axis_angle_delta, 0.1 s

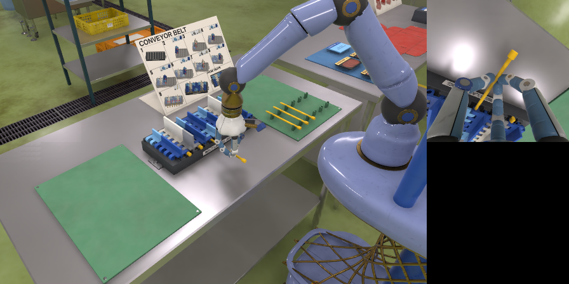R 406 321 48, 0 0 -100, 0 100 0, 4, tips 0 -14 147, 8 4 145, -6 4 146. Base. Camera -133 914 725, 56 -54 -62, -69 -72 0

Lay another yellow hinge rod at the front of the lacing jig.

position: 0.6 0.0 0.1; rotation: 0.25 -0.94 -0.25 0.1; gripper: 0.0; thumb: -0.1 0.9 -0.4; index: -0.1 -0.5 -0.2; middle: 0.3 -0.7 -0.3
base: 0.0 0.0 0.0
